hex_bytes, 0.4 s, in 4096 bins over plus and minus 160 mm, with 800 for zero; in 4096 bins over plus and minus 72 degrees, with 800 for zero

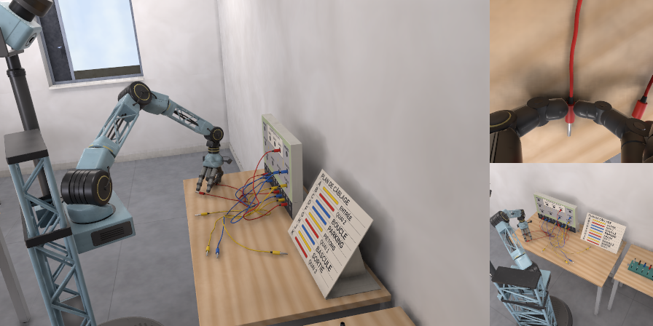R -224 881 1933, -7 99 -14, -41 -16 -90, 6, tips 0 -16 156, 30 118 162, 0 13 159, -30 117 163. Base. Camera 888, -3 37 93, 100 7 0

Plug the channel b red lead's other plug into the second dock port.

7FA848653800800800FFF80080F80480077F8548007E9802800784852800800800
